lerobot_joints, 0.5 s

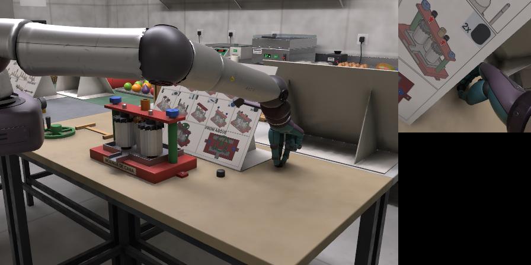R joints 43 91 71 58 -71 37 -15, 742 -100 20, 0 0 -100, 92 39 0, 14, tips 15 31 124, 24 60 125, 6 60 125, -10 41 64, -21 39 58. Torso joints 783. Base. Camera 3 -839 391, 52 81 -28, 84 -54 1
{"j1.pos": 42.7, "j2.pos": 91.3, "j3.pos": 70.7, "j4.pos": 57.7, "j5.pos": -71.1, "j6.pos": 36.8, "j7.pos": -15.3, "grip.pos": 15, "thumb_x.pos": 15.2, "thumb_y.pos": 31.0, "thumb_z.pos": 123.9, "index_x.pos": 24.0, "index_y.pos": 60.5, "index_z.pos": 125.1, "middle_x.pos": 6.4, "middle_y.pos": 60.5, "middle_z.pos": 124.8, "ring_x.pos": -9.8, "ring_y.pos": 40.6, "ring_z.pos": 64.0, "little_x.pos": -21.4, "little_y.pos": 39.1, "little_z.pos": 57.7, "t1.pos": 783.3, "forward.pos": 0.0, "left.pos": 0.0, "turn_left.pos": 0.0}

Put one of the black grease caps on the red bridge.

{"j1.pos": 43.9, "j2.pos": 88.2, "j3.pos": 72.8, "j4.pos": 59.7, "j5.pos": -71.2, "j6.pos": 39.7, "j7.pos": -13.6, "grip.pos": 0, "thumb_x.pos": 16.2, "thumb_y.pos": 45.0, "thumb_z.pos": 119.9, "index_x.pos": 23.0, "index_y.pos": 54.5, "index_z.pos": 123.1, "middle_x.pos": 5.4, "middle_y.pos": 53.5, "middle_z.pos": 122.8, "ring_x.pos": -9.7, "ring_y.pos": 40.6, "ring_z.pos": 58.4, "little_x.pos": -20.9, "little_y.pos": 39.9, "little_z.pos": 53.3, "t1.pos": 783.1, "forward.pos": -0.1, "left.pos": -0.1, "turn_left.pos": 0.0}
